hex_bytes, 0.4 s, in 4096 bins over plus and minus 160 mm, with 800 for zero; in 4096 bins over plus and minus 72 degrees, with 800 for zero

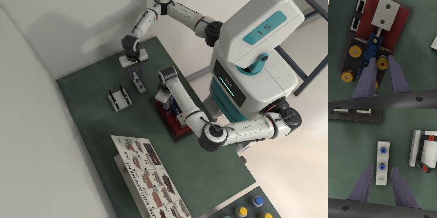R -155 1195 754, 0 100 0, -91 0 -41, 38. L 5 1160 568, 0 100 0, -52 -1 -86, 25. Base. Camera 2118, -1 91 42, 100 1 0

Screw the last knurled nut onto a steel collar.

800800800800800800B4A7F97FE81C800800800FFF800800800
